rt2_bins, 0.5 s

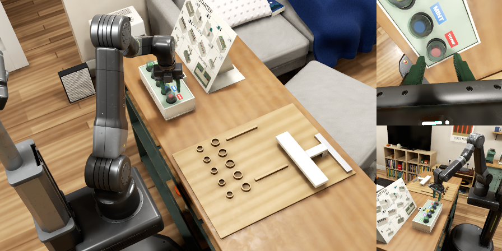R 429 366 136, 0 -1 -100, 90 -43 0, 50. Base. Camera 7 -916 1432, 23 62 -75, 90 -43 -8

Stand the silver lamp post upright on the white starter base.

0 188 66 130 99 142 153 154 128 128 128
